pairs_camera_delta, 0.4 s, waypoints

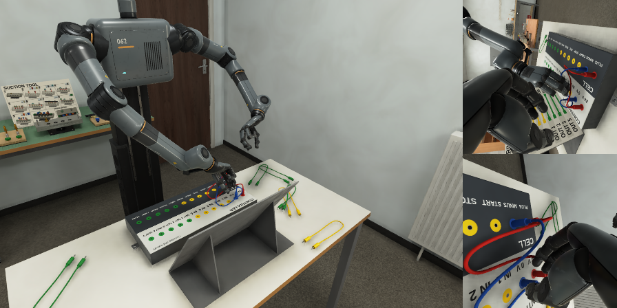R -10 140 1155, 47 86 20, 35 -39 85, 25, tips 17 26 124, 25 67 125, 6 68 125, -13 40 66. L 94 -36 1234, 24 95 -21, 87 -11 49, 25, tips 17 -26 123, 25 -67 125, 6 -67 124, -13 -40 67. Base. Camera 763, 2 -89 -46

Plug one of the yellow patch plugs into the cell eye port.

R: position x=-30 y=-73 z=-28 rotation rx=-0.4 ry=+1.7 rz=-0.9 grip=-1 thumb thumb_x=+0 thumb_y=+0 thumb_z=+0 index index_x=+0 index_y=+1 index_z=+0 middle middle_x=+0 middle_y=+0 middle_z=+0 ring ring_x=+0 ring_y=+0 ring_z=+0 | L: position x=+42 y=+23 z=-46 rotation rx=+5.6 ry=-26.9 rz=+4.6 grip=-1 thumb thumb_x=+0 thumb_y=+1 thumb_z=+0 index index_x=+0 index_y=+0 index_z=+0 middle middle_x=+0 middle_y=+0 middle_z=+0 ring ring_x=+0 ring_y=+0 ring_z=+0 | base forward=+0 left=+0 turn_left=+0.0
